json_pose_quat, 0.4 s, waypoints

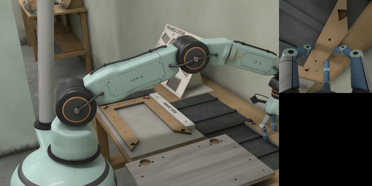R 653 -133 22, 0 0 -100, 100 -2 0, 55, tips 0 -42 147, 25 19 145, -25 19 145. Base. Camera -208 -932 699, 35 84 -41, 91 -41 -5
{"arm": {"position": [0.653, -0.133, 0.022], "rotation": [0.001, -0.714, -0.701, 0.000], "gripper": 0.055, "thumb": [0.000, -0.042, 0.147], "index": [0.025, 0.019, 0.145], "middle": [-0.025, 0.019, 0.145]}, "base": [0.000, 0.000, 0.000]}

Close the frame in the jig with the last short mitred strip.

{"arm": {"position": [0.652, -0.133, 0.038], "gripper": 0.039, "thumb": [0.000, -0.027, 0.144], "index": [0.022, 0.010, 0.143], "middle": [-0.022, 0.010, 0.143]}}
